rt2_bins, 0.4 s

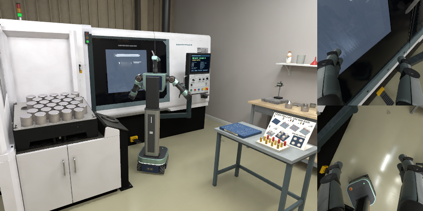R 453 -379 202, 40 -15 -90, -35 -94 0, 126, tips 0 -75 146, 12 74 147, -12 74 147. L 632 379 283, 89 20 -40, 5 -93 -37, 126, tips 0 75 145, 12 -74 147, -12 -74 147. Base. Camera -2892 -652 926, 95 19 -25, 20 -98 2

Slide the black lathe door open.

0 128 128 128 128 128 128 0 128 128 128 128 128 128 128 128 128 127 126 126 123 130 129 0 128 128 128 128 128 128 128 128 128 128 128 128
